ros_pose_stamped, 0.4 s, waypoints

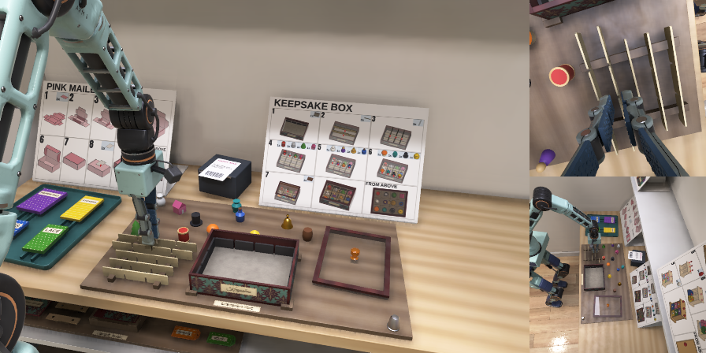R 478 109 75, 0 0 -100, -98 -18 0, 14. Base. Camera -121 -385 626, 82 31 -48, 36 -93 2
pose: {position: {x: 0.4784, y: 0.1085, z: 0.0748}, orientation: {x: -0.769, y: 0.640, z: -0.001, w: 0.002}}
gripper: {position: 0.0138}
base: {forward: 0.0000, left: 0.0000, turn_left: 0.000}

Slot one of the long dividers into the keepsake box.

pose: {position: {x: 0.4768, y: 0.1083, z: 0.0395}, orientation: {x: -0.769, y: 0.640, z: -0.001, w: 0.001}}
base: {forward: -0.0003, left: 0.0002, turn_left: 0.000}
